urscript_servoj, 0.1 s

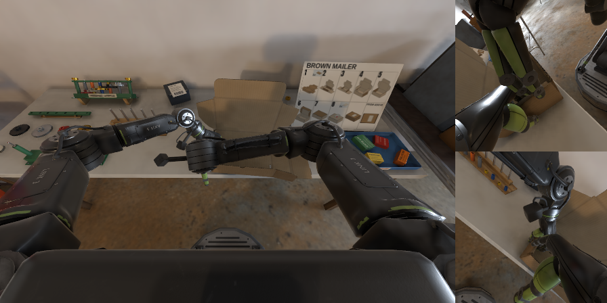R joints 70 6 -90 112 40 -101 96, 361 77 808, -10 -2 -99, 99 8 -10, 96, tips 15 -12 123, 21 105 124, 3 117 124, -13 107 122, -28 103 103. L joints 68 31 -89 80 -78 56 122, 473 65 722, 1 5 -100, 11 99 5, 4, tips 14 -35 125, 23 -54 121, 4 -54 118, -14 -53 116, -29 -74 109. Torso joints 339. Base. Head 0 55. Camera 92 1 1297, 57 0 -82, 0 -100 0
servoj([1.2292, 0.0977, -1.5673, 1.9608, 0.7002, -1.7616, 1.6807]) # right
rq_move(0) # right
set_thumb([0.015, -0.012, 0.123]) # right
set_index([0.021, 0.105, 0.124]) # right
set_middle([0.003, 0.117, 0.124]) # right
set_ring([-0.013, 0.107, 0.122]) # right
set_little([-0.028, 0.103, 0.103]) # right
servoj([1.1921, 0.5365, -1.5450, 1.3899, -1.3599, 0.9735, 2.1297]) # left
rq_move(245) # left
set_thumb([0.014, -0.035, 0.125]) # left
set_index([0.023, -0.054, 0.121]) # left
set_middle([0.004, -0.054, 0.118]) # left
set_ring([-0.014, -0.053, 0.116]) # left
set_little([-0.029, -0.074, 0.109]) # left
set_torso([0.339])
set_base([0.000, 0.000, 0.0000])
set_head([0.0015, 0.9601])

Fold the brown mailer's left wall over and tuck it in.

servoj([1.2816, 0.1484, -1.5125, 2.0039, 0.8087, -1.7608, 1.6726]) # right
set_index([0.021, 0.106, 0.124]) # right
set_middle([0.004, 0.113, 0.125]) # right
set_little([-0.028, 0.105, 0.102]) # right
servoj([1.1899, 0.5408, -1.5481, 1.3943, -1.3616, 0.9712, 2.1332]) # left
rq_move(255) # left
set_thumb([0.015, -0.057, 0.117]) # left
set_index([0.022, -0.048, 0.118]) # left
set_middle([0.005, -0.046, 0.114]) # left
set_ring([-0.013, -0.049, 0.113]) # left
set_little([-0.027, -0.074, 0.109]) # left
set_base([0.000, 0.000, -0.0001])
set_head([0.0002, 0.9595])
